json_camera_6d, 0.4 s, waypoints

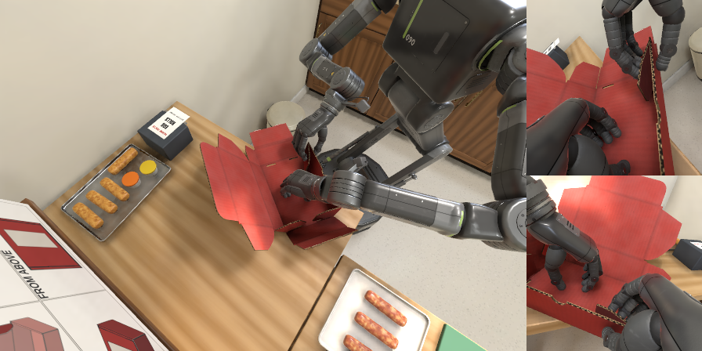R 145 -64 748, 2 81 58, -94 21 -27, 14, tips 16 35 122, 21 68 124, 4 60 124, -12 65 121, -28 66 110. L 111 53 724, 0 48 88, 73 60 -33, 30, tips 15 -24 124, 21 -70 125, 4 -69 125, -12 -70 121, -27 -71 110. Base. Camera 1539, -1 -48 -88
{"right": {"position": [0.145, -0.064, 0.748], "rotation": [0.340, 0.539, -0.771, -0.940, 0.215, -0.265], "gripper": 0.014, "thumb": [0.016, 0.035, 0.122], "index": [0.021, 0.068, 0.124], "middle": [0.004, 0.060, 0.124], "ring": [-0.012, 0.065, 0.121], "little": [-0.028, 0.066, 0.110]}, "left": {"position": [0.111, 0.053, 0.724], "rotation": [0.686, -0.638, 0.350, 0.727, 0.601, -0.332], "gripper": 0.030, "thumb": [0.015, -0.024, 0.124], "index": [0.021, -0.070, 0.125], "middle": [0.004, -0.069, 0.125], "ring": [-0.012, -0.070, 0.121], "little": [-0.027, -0.071, 0.110]}, "base": [0.000, 0.000, 0.000]}

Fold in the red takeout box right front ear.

{"right": {"position": [0.144, -0.064, 0.749], "rotation": [0.339, 0.539, -0.771, -0.940, 0.214, -0.264], "gripper": 0.000, "thumb": [0.016, 0.043, 0.120], "index": [0.021, 0.065, 0.124], "middle": [0.004, 0.055, 0.123], "ring": [-0.012, 0.061, 0.121], "little": [-0.028, 0.062, 0.110]}, "left": {"position": [0.114, 0.058, 0.735], "rotation": [0.687, -0.640, 0.344, 0.726, 0.601, -0.334], "gripper": 0.027, "thumb": [0.016, -0.028, 0.124], "index": [0.022, -0.071, 0.125], "middle": [0.004, -0.069, 0.125], "ring": [-0.012, -0.070, 0.121], "little": [-0.027, -0.071, 0.110]}, "base": [0.000, 0.000, 0.000]}
